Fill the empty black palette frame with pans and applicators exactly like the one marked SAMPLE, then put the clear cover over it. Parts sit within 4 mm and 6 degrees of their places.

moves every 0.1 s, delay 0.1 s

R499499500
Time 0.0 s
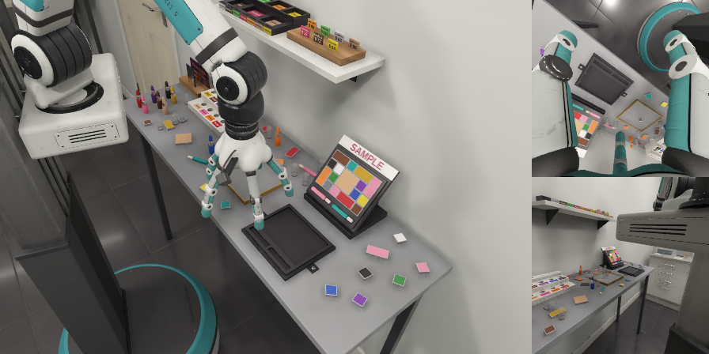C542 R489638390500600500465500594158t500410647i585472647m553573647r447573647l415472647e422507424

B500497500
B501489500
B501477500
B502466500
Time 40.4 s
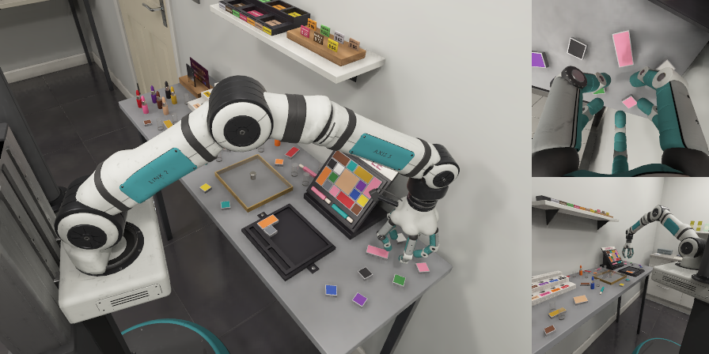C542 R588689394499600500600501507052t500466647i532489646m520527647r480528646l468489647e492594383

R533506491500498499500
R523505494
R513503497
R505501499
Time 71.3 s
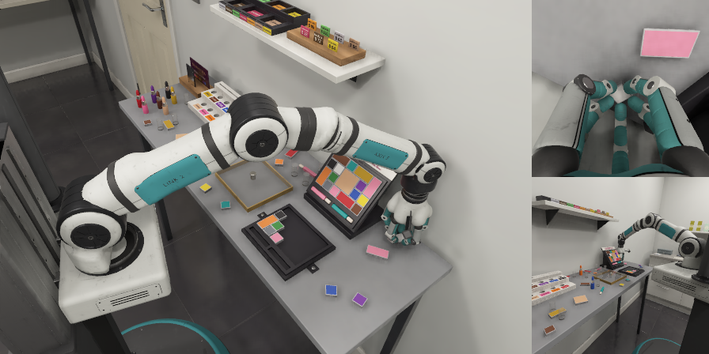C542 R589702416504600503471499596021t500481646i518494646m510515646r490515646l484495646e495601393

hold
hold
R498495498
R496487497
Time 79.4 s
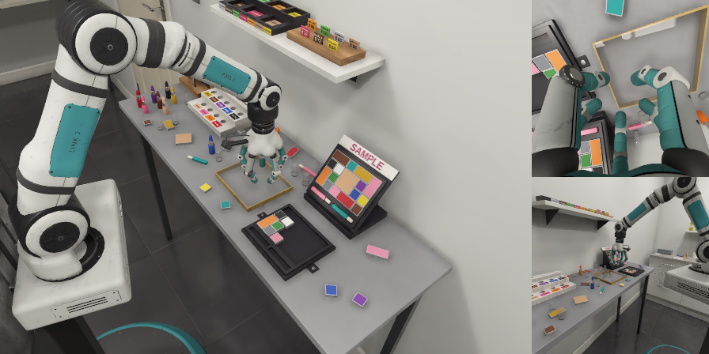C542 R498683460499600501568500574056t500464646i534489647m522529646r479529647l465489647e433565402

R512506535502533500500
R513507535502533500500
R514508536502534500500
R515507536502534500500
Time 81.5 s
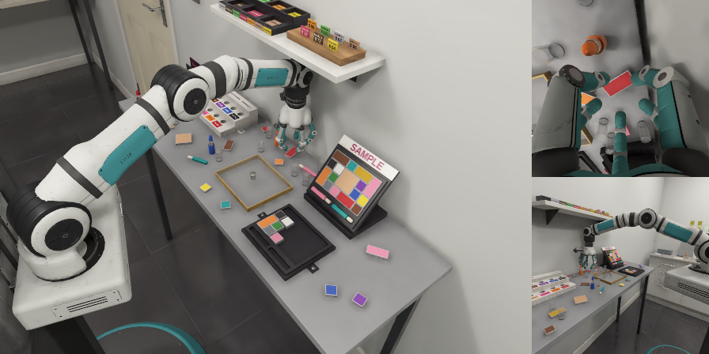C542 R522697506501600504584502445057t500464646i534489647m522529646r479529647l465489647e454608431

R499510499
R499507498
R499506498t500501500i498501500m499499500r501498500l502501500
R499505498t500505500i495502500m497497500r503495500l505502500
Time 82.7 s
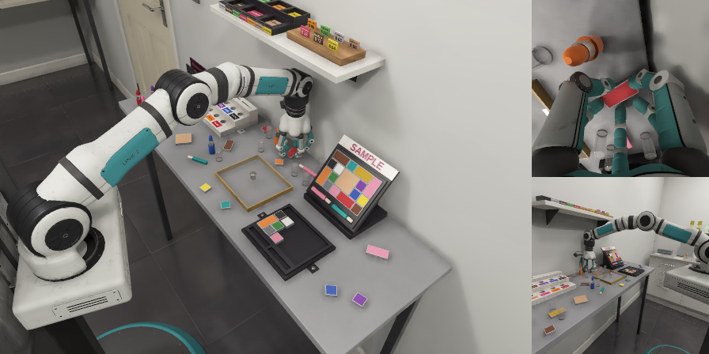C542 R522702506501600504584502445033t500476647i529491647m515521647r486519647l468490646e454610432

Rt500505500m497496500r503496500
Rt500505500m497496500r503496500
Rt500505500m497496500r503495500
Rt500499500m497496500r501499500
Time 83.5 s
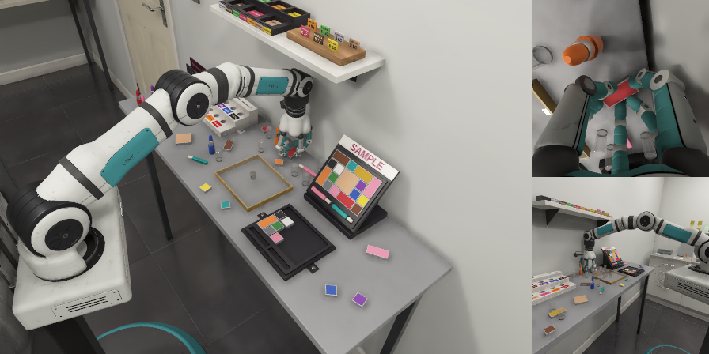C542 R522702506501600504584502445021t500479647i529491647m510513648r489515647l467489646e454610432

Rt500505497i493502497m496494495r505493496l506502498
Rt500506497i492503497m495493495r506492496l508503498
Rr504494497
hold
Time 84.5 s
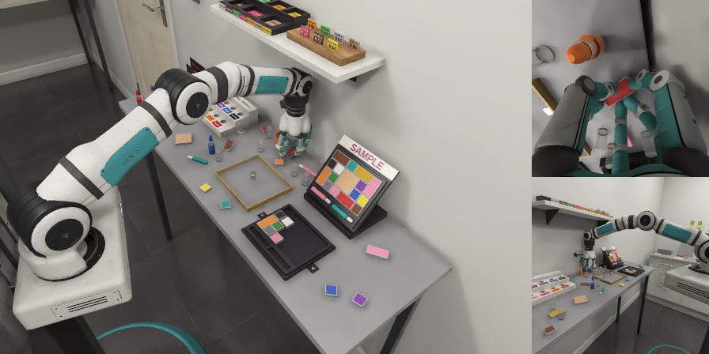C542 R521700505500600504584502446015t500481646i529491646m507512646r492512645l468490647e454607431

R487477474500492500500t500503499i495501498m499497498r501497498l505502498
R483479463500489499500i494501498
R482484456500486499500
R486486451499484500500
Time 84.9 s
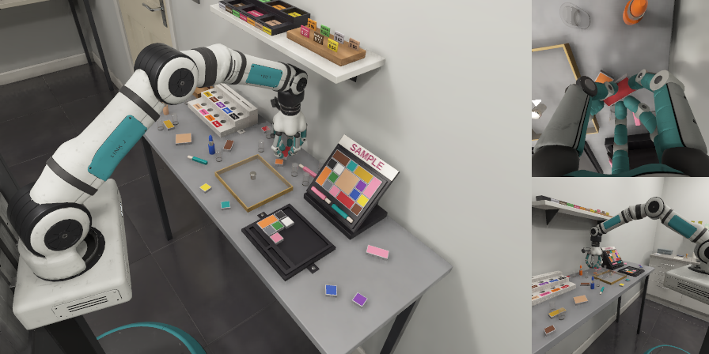C542 R515691490501600505592501461015t500481646i529491647m507512645r492512645l468490646e448587421

R492487450499483500500t500504498m499496498r502496498l506502498
R496491450499483500500i493502497m498495498
R497494451498483500500t500505498i492502497r502495498l507502498
R499496451498482500500m498495497
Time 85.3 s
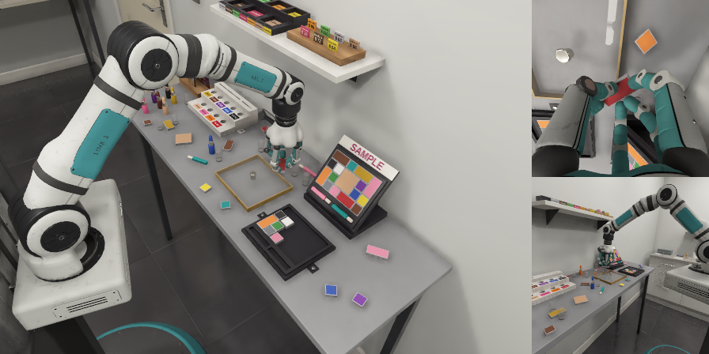C542 R512688469501600504599500486015t500481646i529491647m507511646r492512645l468490646e443575409

R500497451498482500500
R500499451498482500500l507502497
R501500451499482500500
R502501450499483500500
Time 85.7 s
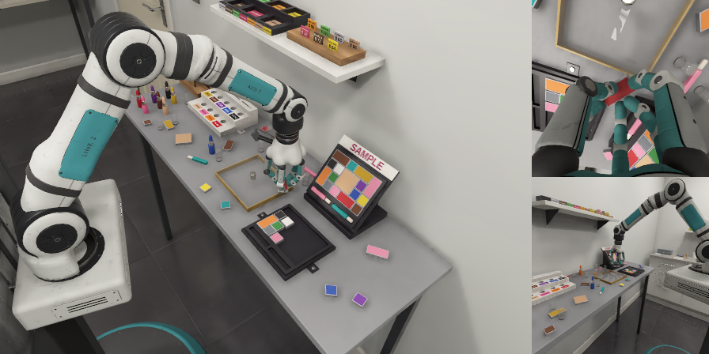C542 R513688447500600502599500514015t500481647i529491647m507511645r492511645l468490646e441569400

R502502448498483500500
R501502450498482500500
R500503452499482500500
R500505453499483500500
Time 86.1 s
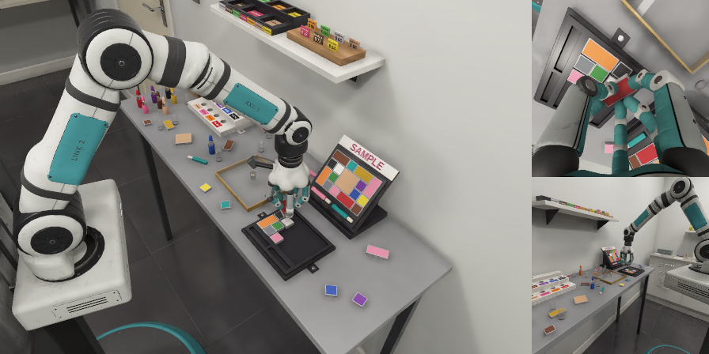C542 R514689425500600501592500540015t500481647i529491647m507511645r492511645l468490646e440565391

R500506453499483500500
R499508458500485500500
R499509466500488499500
R500507477499492500500
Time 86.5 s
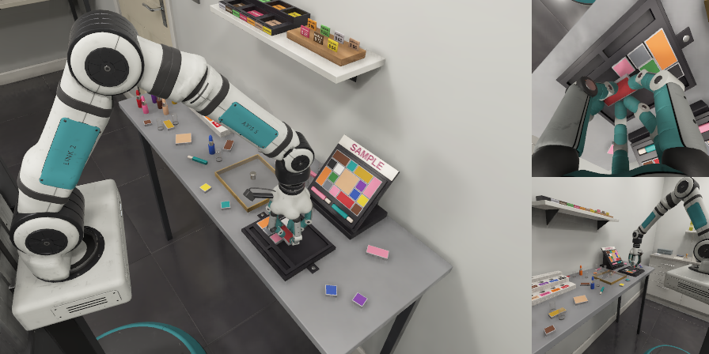C542 R514693407500600501580500560015t500481647i529491647m507511645r492511645l468490646e440564384

R500504487499495500500
R500502494t500504498i493502498m499496498r502497498l506501498
Rt500503498i495501498m499497499r501498499l505501499
hold
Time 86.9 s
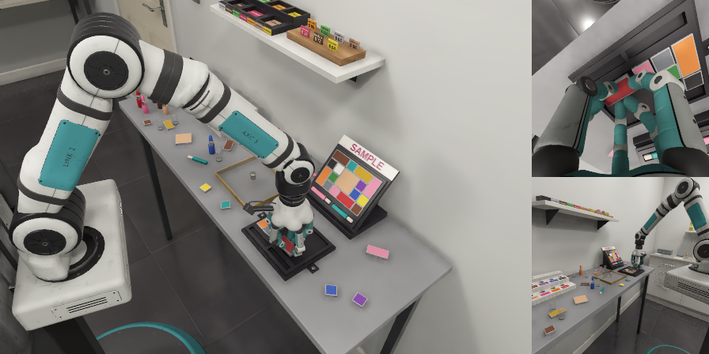C542 R514694404500600500577500563015t500481647i529491647m507511645r492511645l468490646e441564383

hold
hold
hold
hold
hold
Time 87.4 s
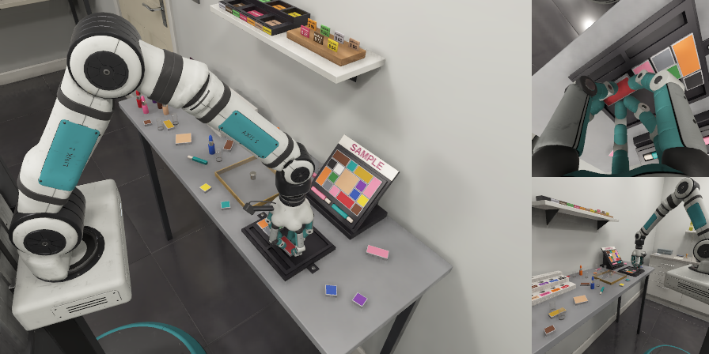C542 R514694404500600500577500563015t500481646i528492646m507511646r492512646l468491647e441564383

R502500502500501502500m500498499l504500499
R504502503500502503500
R504504502500502502500
R501504500
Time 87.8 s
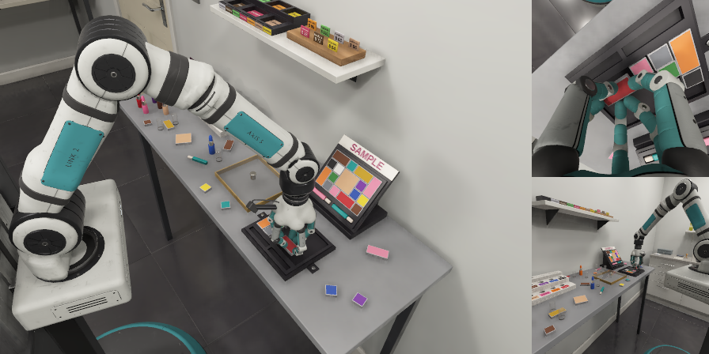C542 R516695405497600500579503562015t500481646i528492646m507511646r492512646l469491647e444566384

R499504499
R498505500
R496505501
R495503502t500502499r500498499
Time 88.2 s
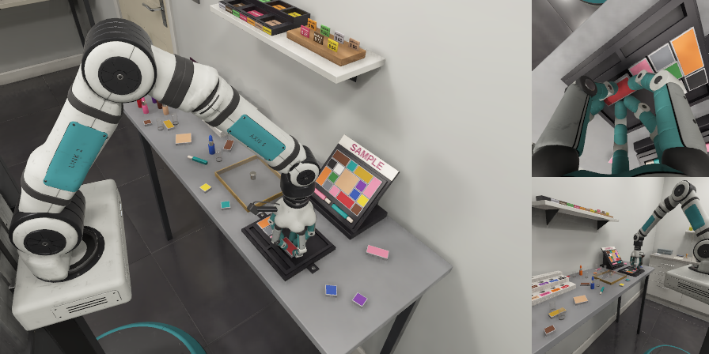C542 R515698406497600500579503561015t500481646i528492646m507511646r492512646l469490647e445566385

R496501501t500497500i499500499m503503500r497503500l501500499
Rt500488500i504498500m510512501r490512501l498499499
Rt500482501i507497501m514518502r487518502l496498500
Ri508497501m512516501r488516501l495498500
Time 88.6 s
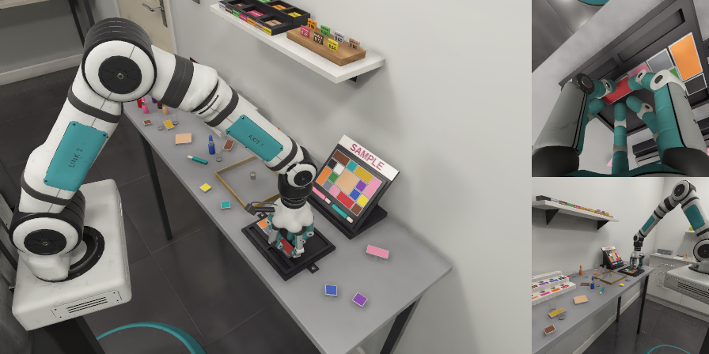C542 R514698406497600500579503561037t500471646i531490646m514520646r485520646l468490646e444566385

hold
Rl498499500
hold
Rm501501500
hold
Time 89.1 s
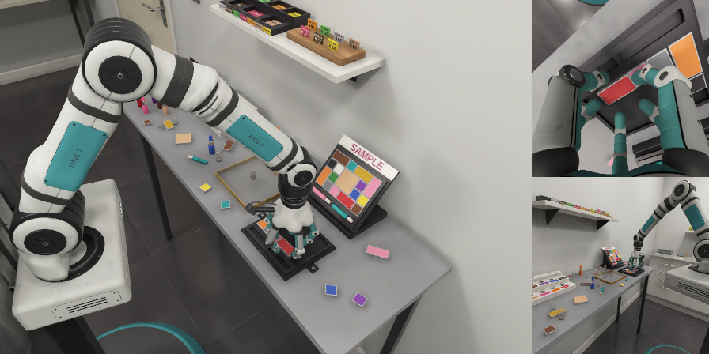C542 R514698406497600500579503561059t500463647i536488647m522530647r478530646l464488646e444566385

hold
R498493501500499500500
R495486505500498500500t500503500i498500500m499499500r501499500l501500500
R487483513500496500500t500501500i499500500
R480484522500494500500t500505499i494502499m497496499r503496499l504502499
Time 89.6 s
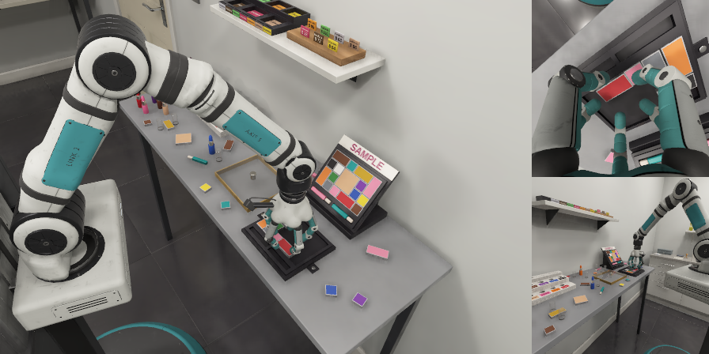C542 R512694409497600500577503564057t500465647i535488647m521530647r478530646l464488646e440564385

R474487531500491500500t500501500i498501500m499499500r501499500l500501500
R469490536501489500500i499500500
R467492537501489500500i499500500m500500501r500500501l501500501
R467493537501489500500i499500500
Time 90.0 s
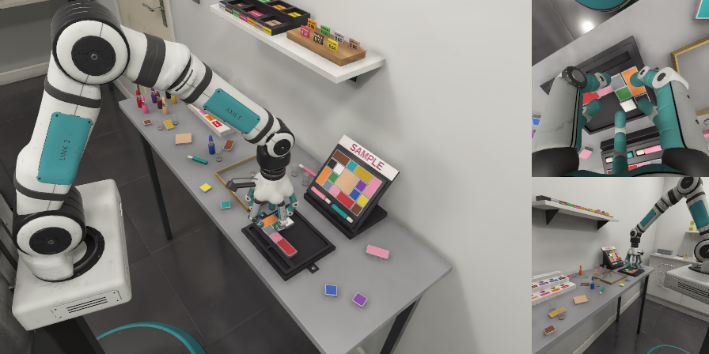C542 R499689424498600499566502575053t500466647i533489647m520528647r479528646l465489646e431560389

R465494538501489501500m500499500
R464494539501489501500
R464494539501488500500l501500500
R464495537501488500500
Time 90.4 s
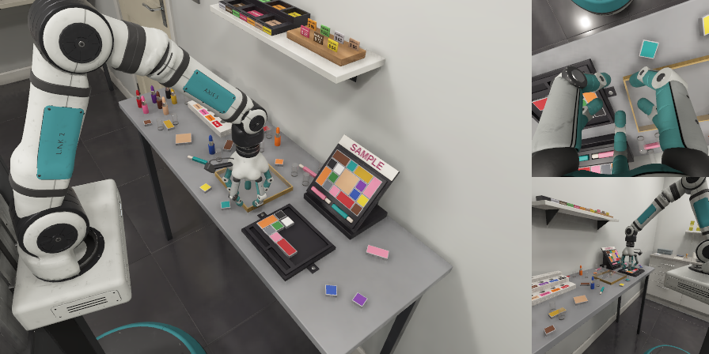C542 R483687442498600499552502585053t500466647i532489646m520527647r480528647l467489647e424558393

R466499536501489500500
R468502537501489500500
R467501539501488500500
R466499539501488501500
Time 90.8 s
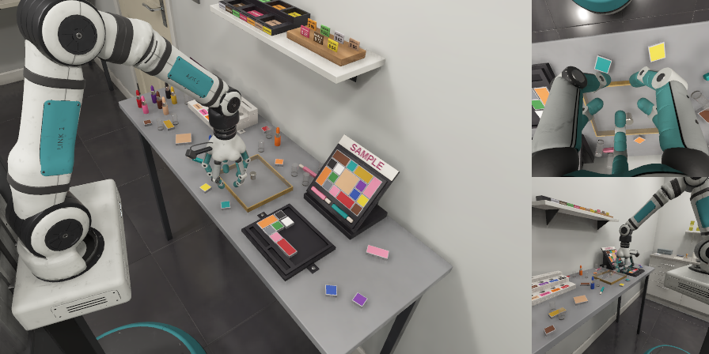C542 R468687459499600499536501593053t500466647i532489646m520527647r480528647l467489647e420559399

R466498539501489500500
R466499539501489500500
R466498539501489500500
R467497539501489500500
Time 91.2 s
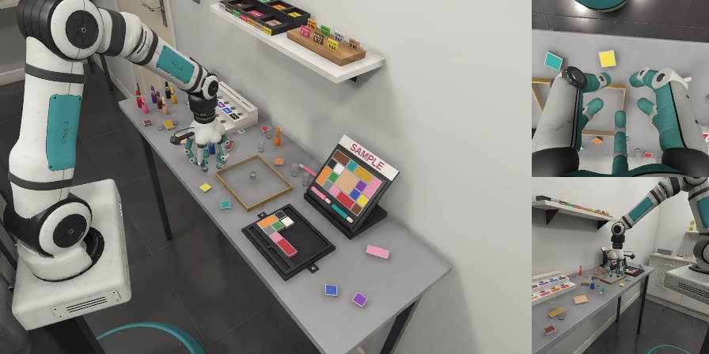C542 R453687477499600499519501598053t500466647i532489646m520527647r480528647l467489647e416561407

R466498538501488500500
R465500538501488500500
R465501539501489500500
R465501539501489501500
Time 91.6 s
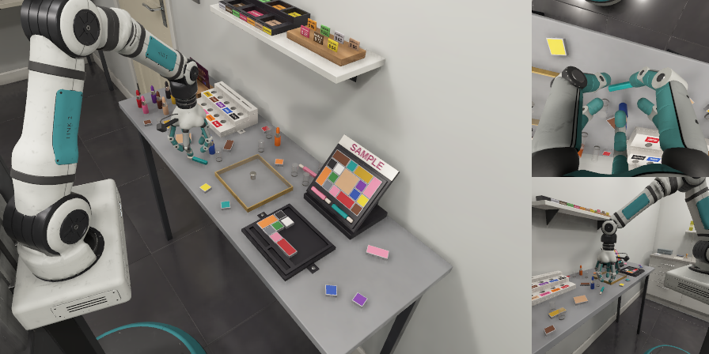C542 R438687495500600499502501600053t500466647i532489646m520527647r480528647l467489647e412565416

R467501539501488501500
R469501538501488500500
R469500538501489500500
R468499539501488500500
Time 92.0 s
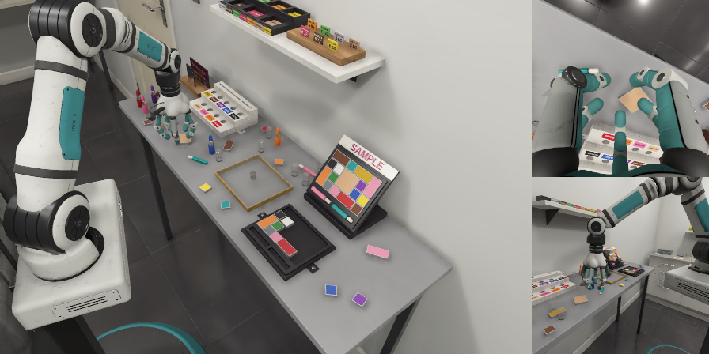C542 R423688512500600500484500599053t500466647i532489646m520527647r480528647l467489647e407572427

R466499540501488500500
R465498539501488500500
R465498538501489500500
R465499537500489500500
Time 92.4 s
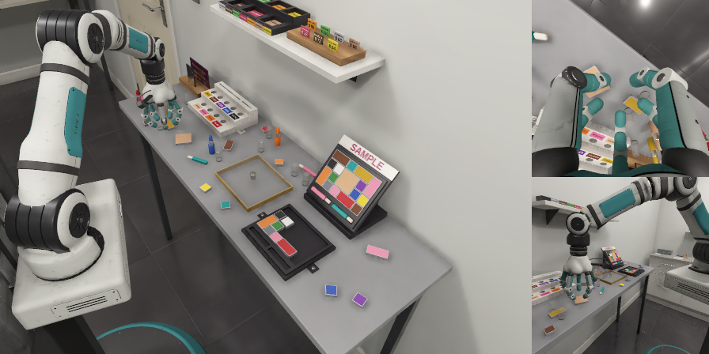C542 R408687530500600500466500594053t500466647i532489646m520527647r480528647l467489647e402581438

R465502536500490500500
R466505533501492500500
R470507528501494500500
R476507523
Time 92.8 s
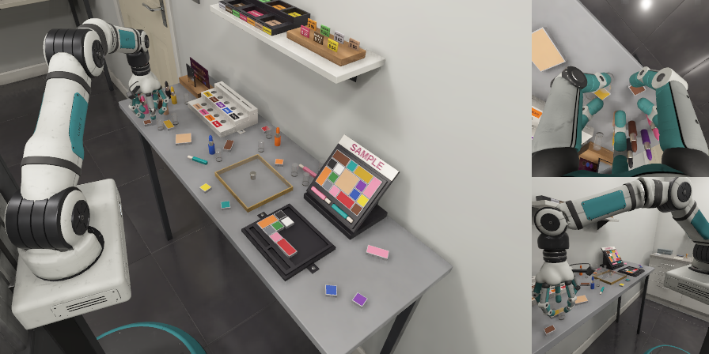C542 R393690545501600499454501589053t500466647i532489646m520527647r480528647l467489647e395596448

R484506515501498501500
R490504508
hold
R499500499
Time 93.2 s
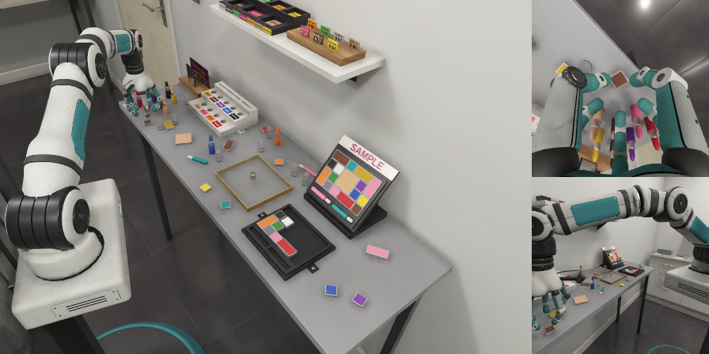C542 R388692550500600500452500588053t500466647i532489646m520527647r480528647l467489647e393602451

hold
hold
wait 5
R501508498500503500500t500504500i497501500m498497500r503496500l504501500
R502517497500505500500t500506500i496502500m497496500r504495500l505502500
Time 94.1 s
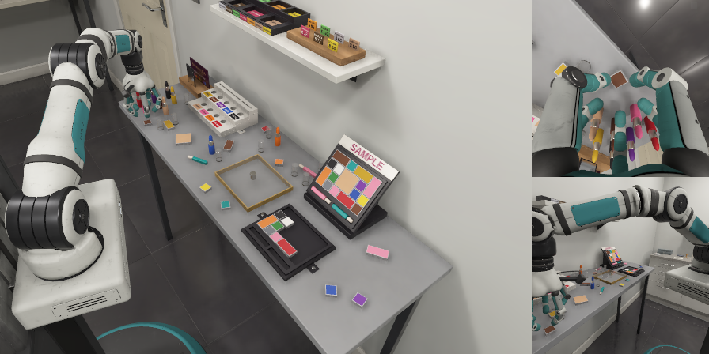C542 R388692550500600500453500588053t500466647i532489646m520527647r480528647l468489647e393603452

R502520497500504500500t500506500i496502500m497496500l505502500
R501516497t500506500i495502500m497496500r504495500l505502500
R500511498501501499500t500506500i495501500m497496500r504495500l505502500
R500507498t500506500i495501500m497496500r504495500l505502500
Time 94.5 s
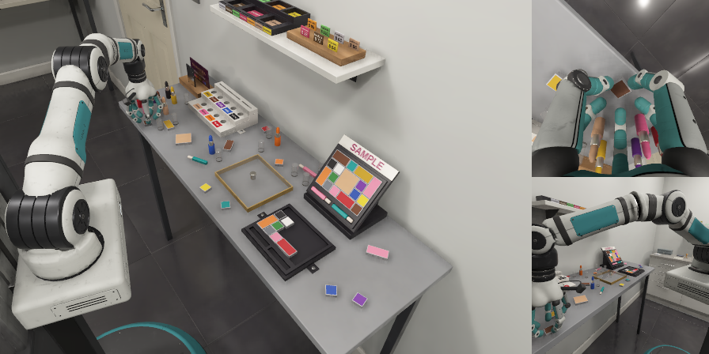C542 R389701550500600500458500591039t500473647i527492647m517523647r484522647l473491647e393605452

R499503499500500500500t500506500i495501500m497496500r504495500l505502500
Rt500506500i495502500m497496500r504495500l505502500
Rt500506500i495502500m497496500r504495500l506502500
Rt500500499i495502500m497496500r501499499l506502500
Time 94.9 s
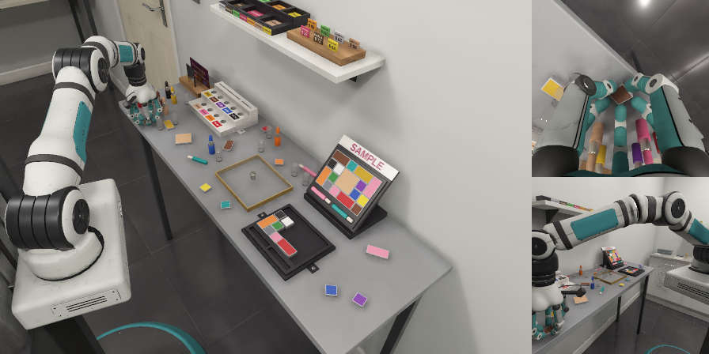C542 R388702550500600500458500591027t500480648i521493647m514519647r488518648l479494647e393605453

Rt500500499i495502500m499499500l506502500
Ri500500499r500499498l506502499
R500500498t500504499i496501498m498496498r503495498l504501498
Rt500507497i492503495m495492495r505491496l508502495
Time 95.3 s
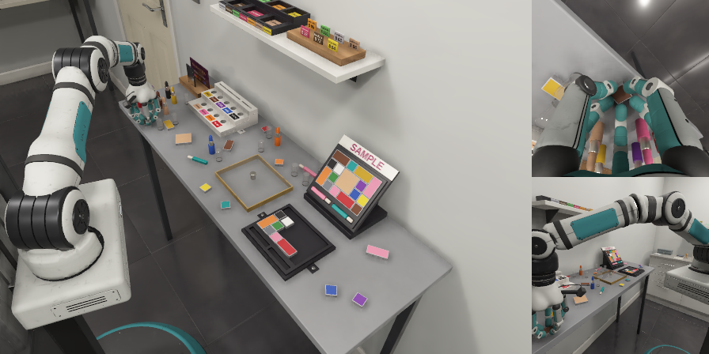C542 R388702550500600500458500591026t500480647i520494647m513518647r489517647l483495648e393605453

Rt500507497i491503496m494492496r505491496l508502495
hold
hold
R500494497
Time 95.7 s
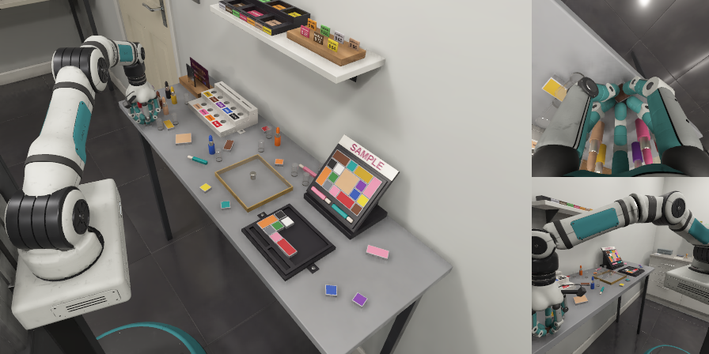C542 R388702550500600500458500591018t500484645i518494646m509515646r490514646l485495646e393605453

R501486494
R503476486t500503499i493502497m499496498r503495497l505502497
R507470477t500502499i494501497m500497498r502496498l504501498
R513470468
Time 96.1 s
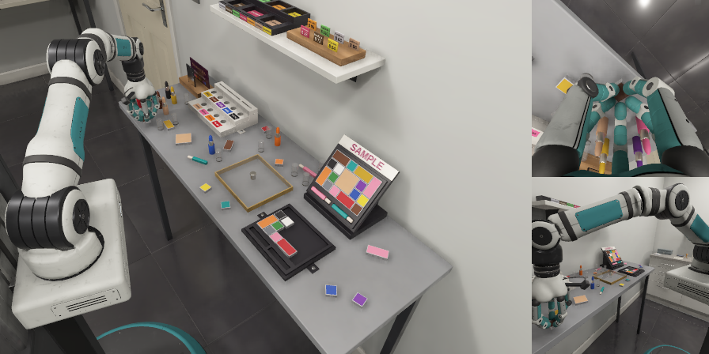C542 R390693544500600500458500591017t500483646i518494647m508514645r491513646l485496646e394595447

R519474461500499500500r503496498
R526481458t500503498m499497498l505501497
R530487459499499500500t500504498i492502496m499496498r504495497
R532492460499498500500m498496498l506502497
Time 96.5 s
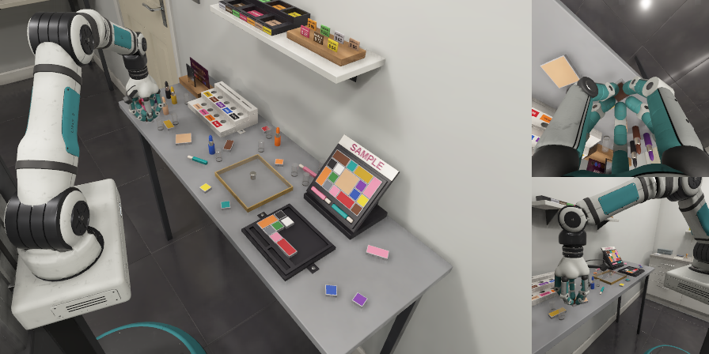C542 R401685527500600501457499590016t500483646i519494647m508512644r491513646l485496646e399577434

R534496460i492502496
R536499460499499500500
R537500460499499500500t500503499i493502497m501501501r503495498l505501498
R539500461500499499500t500502499i494501497r502496498l504500498
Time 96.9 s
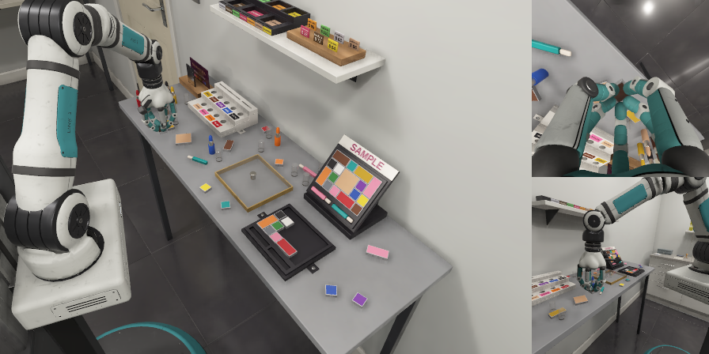C542 R417684510499600500455499589014t500484646i519495647m507510643r491514646l486496646e405568423

R541499462500498499500
R539500462t500503499i493501497r503495497
R537501462499499500500t500502499i494501497r503496497
R535501461499498500500t500503499i493501497r503495497
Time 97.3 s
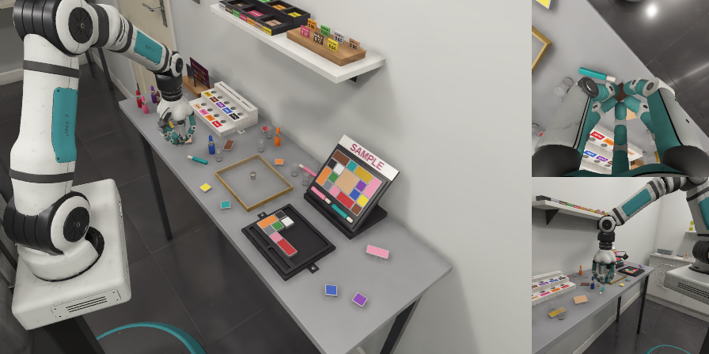C542 R435685493500600500453499588015t500484646i519495647m508511644r491513646l486496646e410563413

R534501460t500502499i494501497r503496497
R534500459500498499500t500503499i493501497r503495497
R534499460t500502499i494501497r503496498
R533500460499499499500t500503498i493501497r503495497
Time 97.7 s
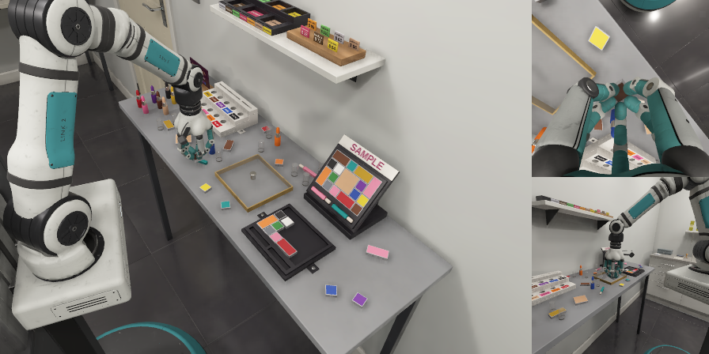C542 R450685476500600501450499587015t500484646i519495647m508511644r491514646l486496646e414559404

R532501461499498500500i492502496m499499499l505501497
R533500461500498500500t500504498r504494496l506501497
R534500459t500503499i493501497r503495497l505501498
R534499458499499499500i492501496l505501497
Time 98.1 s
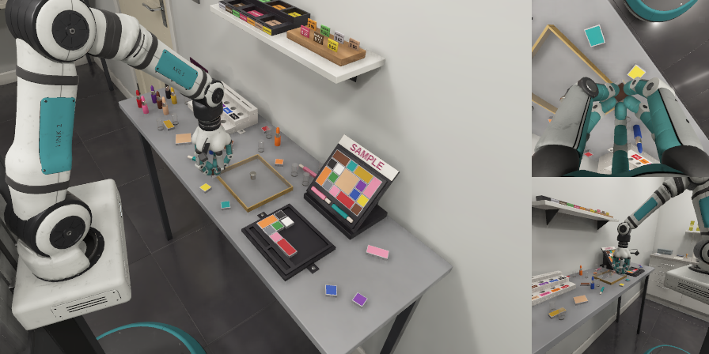C542 R465686459499600501448499586014t500484646i519495647m507510643r491514646l486496646e417557397

R535498458499498499500t500504498r504494496
R535499457500498499500
R535500457500498499500
R535502459
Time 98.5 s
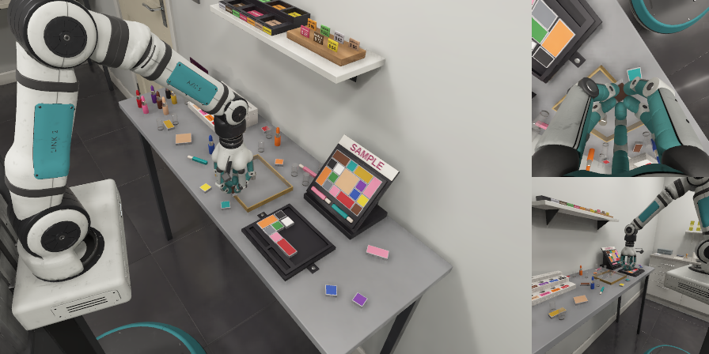C542 R481686440500600501446499584014t500484646i519495647m507510643r491514646l486496645e421557391

R535504461499499500500
R534504460499498500500
R533503457499498499500
R533501458500498499500
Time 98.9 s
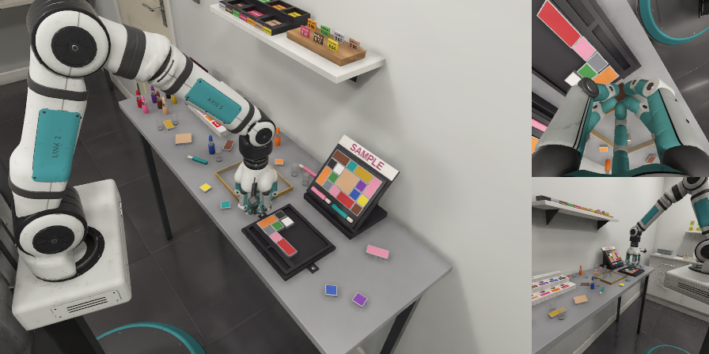C542 R497688422499600500444499583014t500484646i519495647m507510643r491514646l486496645e428558387

R533501460
R533503462499499499500
R532505464499498499500
R527507467
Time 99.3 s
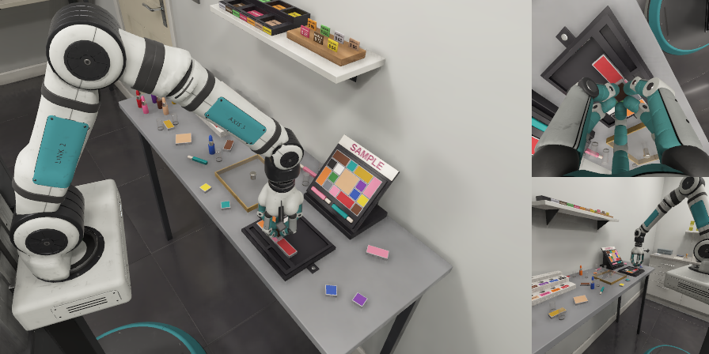C542 R512689406500600500442499581014t500484646i519495647m507510643r491514646l486496645e437562383

R522507472
R515506481500499499500t500503499i493501497m501501501r503495497
R508505488t500502499r502496498l504500498
R503503494i494501497
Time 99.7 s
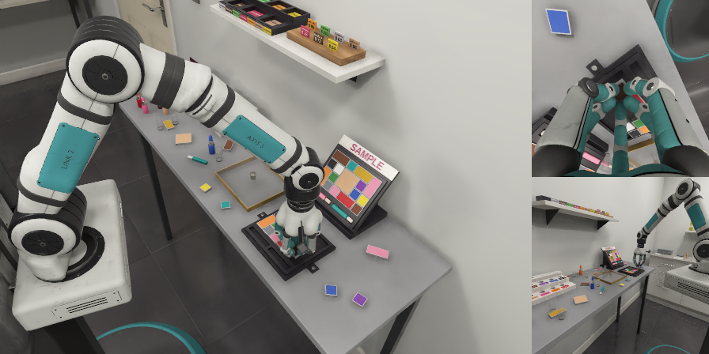C542 R519693397500600501441499580015t500484646i519495647m508510643r491514646l486496645e443564380

hold
Rl503500498
hold
hold
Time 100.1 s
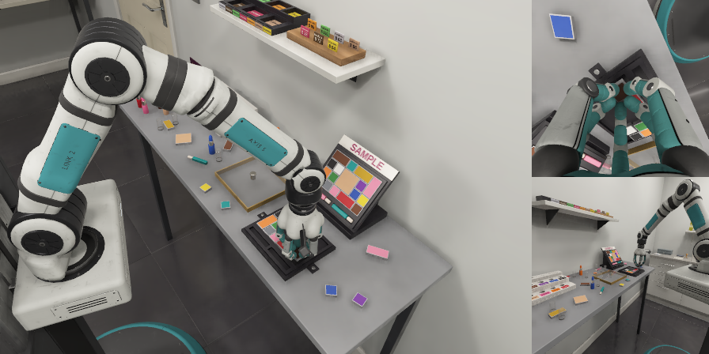C542 R520693397500600500441500580015t500484646i519495647m508511644r491514646l485496645e443565380

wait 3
R499499500
hold
R499499499
hold
R499502499498500499500t500501499m501501501l503500499
